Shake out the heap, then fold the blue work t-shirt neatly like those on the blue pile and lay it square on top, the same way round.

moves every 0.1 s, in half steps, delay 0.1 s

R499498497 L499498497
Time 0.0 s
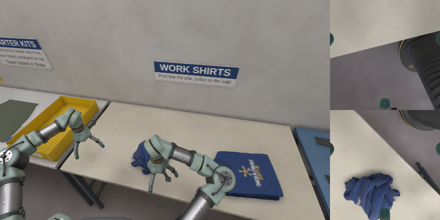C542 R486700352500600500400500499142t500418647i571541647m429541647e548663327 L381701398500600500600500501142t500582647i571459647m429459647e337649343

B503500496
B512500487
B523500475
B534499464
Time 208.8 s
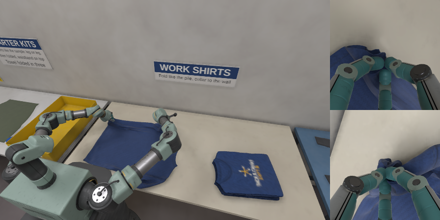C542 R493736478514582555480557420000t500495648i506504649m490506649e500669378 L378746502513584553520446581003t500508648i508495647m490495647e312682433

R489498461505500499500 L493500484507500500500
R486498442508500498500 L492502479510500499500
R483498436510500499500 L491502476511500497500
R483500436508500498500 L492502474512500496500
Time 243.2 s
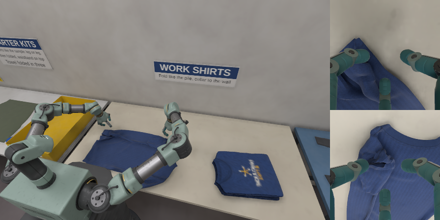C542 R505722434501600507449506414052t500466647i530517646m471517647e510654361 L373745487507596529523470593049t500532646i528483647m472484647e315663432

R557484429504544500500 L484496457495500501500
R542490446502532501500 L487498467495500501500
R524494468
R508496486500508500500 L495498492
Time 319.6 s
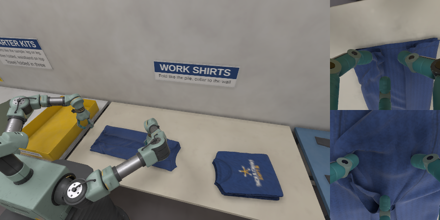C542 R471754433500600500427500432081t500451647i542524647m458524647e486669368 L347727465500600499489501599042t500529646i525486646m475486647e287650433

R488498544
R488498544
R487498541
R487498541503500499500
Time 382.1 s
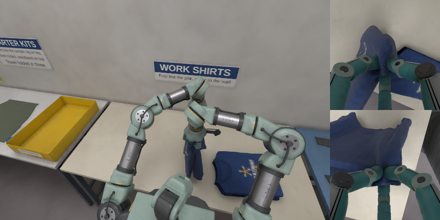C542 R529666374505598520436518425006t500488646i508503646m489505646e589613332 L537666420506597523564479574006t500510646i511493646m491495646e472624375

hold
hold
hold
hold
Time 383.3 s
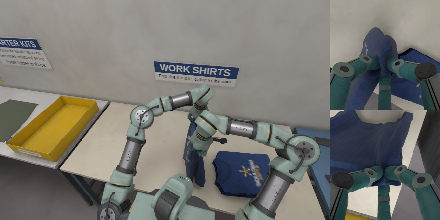C542 R532670366493598521441513421006t500488646i508504646m488504646e600619329 L537670413498597525559481578006t500509646i511493646m492495645e472623374

R519530492498498508500 L507532492
R520532494498498508500 L512534496501498505500
R522534495498498508500 L518534494500500504500
R522536495498498508500 L522538495499500506500
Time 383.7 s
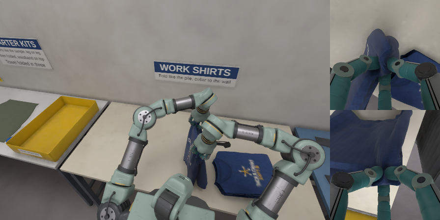C542 R535675365489597520442510419006t500488646i508504646m488504646e606624329 L538675412494596526558482579006t500509646i511493646m492495645e475625374

R524538496498500508500 L525540497
R525540497498500508500 L530542497501498505500
R527542498498500508500 L532544498501498505500
R525542497499500506500 L533542499501498505500
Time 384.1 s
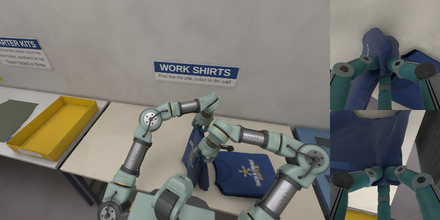C542 R539682365484597519442506419006t500488646i508504646m488504646e612630328 L543682412491596525558485580006t500509646i511493646m492495645e480628374

R518530497 L524530498
hold
hold
R497500498500500500500
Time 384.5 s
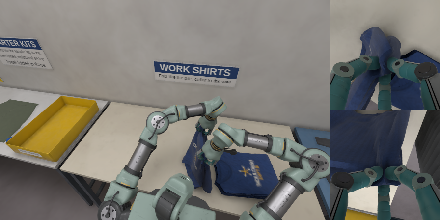C542 R543686365482597518442504419006t500488646i508504646m488504646e616635327 L547687411489596525558486580006t500509646i511493646m492495645e486632373

hold
hold
hold
hold
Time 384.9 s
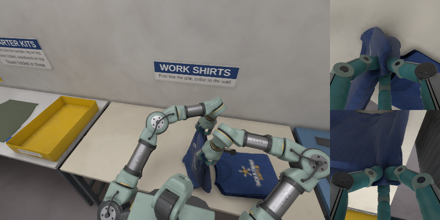C542 R542687365482597518442504419006t500488646i508504646m488504646e617635327 L547687411489596525558486580006t500509646i511493646m492495645e486632374

B501496500
B502487500
B504474500
B505461500
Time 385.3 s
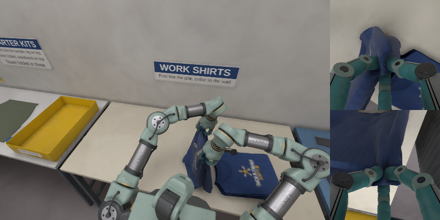C542 R544687365482597518442504419006t500488646i508504646m488504646e619636326 L549687411490596525558485580006t500509646i511493646m492495645e488632373

B507451500
B508444500
B509441500
B508442500
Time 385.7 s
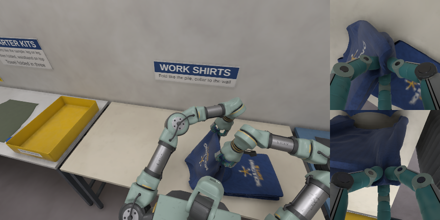C542 R566687362482597518442504419006t500488646i508504646m488504646e637636324 L571687409489596525558486580006t500509646i511493646m492495645e507632371

B508447500
B507454500
B505464500
B503477500
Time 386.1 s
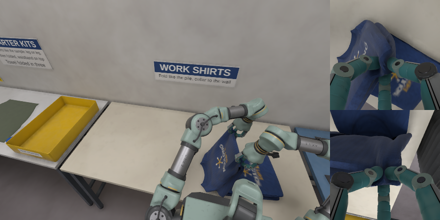C542 R587687360481597518442504419006t500488646i508504646m488504646e659635322 L592687407489596525558486580006t500509646i511493646m492495645e528632369

hold
hold
hold
hold
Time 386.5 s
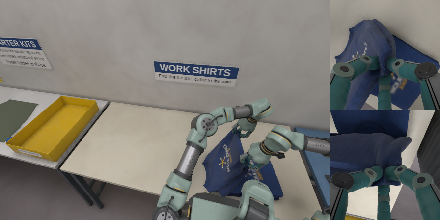C542 R590687360482597518442504419006t500488646i508504646m488504646e664635322 L595687407489596525558486580006t500509646i511493646m492495645e534632369

hold
hold
hold
hold
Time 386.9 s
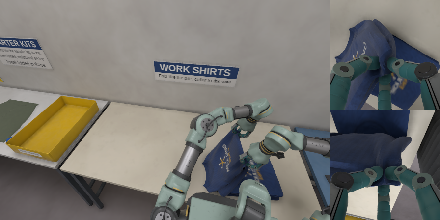C542 R591687360481597518442504419006t500488646i508504646m488504646e665636321 L595687406489596525558486580006t500509646i511493646m492495645e535632368

hold
hold
hold
hold
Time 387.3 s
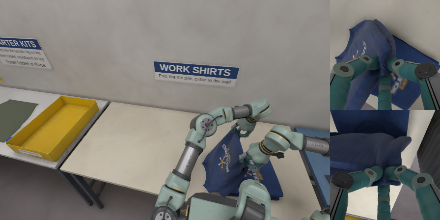C542 R590687360482597518442504419006t500488646i508504646m488504646e665635322 L595687407489596525558486580006t500509646i511493646m492495645e534632369

R499498497
L497498498
hold
hold
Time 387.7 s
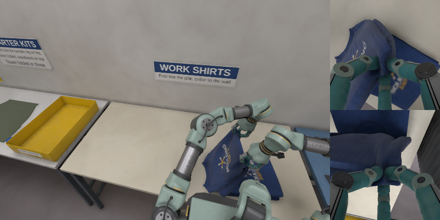C542 R591687360482597518442504419006t500488646i508504646m488504646e665636321 L595687406489596525558486580006t500509646i511493646m492495645e535632368

hold
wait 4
R496496500 L494496499
R494496499 L493496500 B500499500
R491496499 L491496499 B500497500
